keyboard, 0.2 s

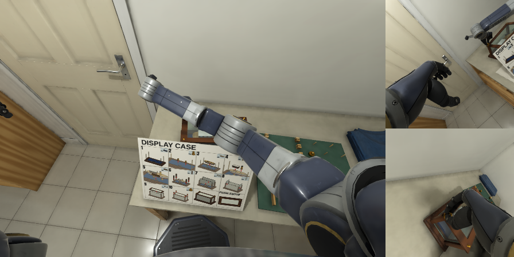R -39 598 475, 0 100 1, 90 0 43, 2, tips 13 38 122, 22 51 122, 6 59 123, -10 42 58, -21 41 52. L -456 318 212, 8 98 20, -36 21 -91, 66, tips 15 -6 125, 21 -87 125, 4 -87 125, -12 -88 122, -27 -89 109. Base. Head -9 56. Camera 1578, 0 83 56, 100 0 0

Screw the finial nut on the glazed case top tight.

R> d1 w1 e11 x2 thumb 0 2 0 ring 1 0 -1 little -1 1 -1
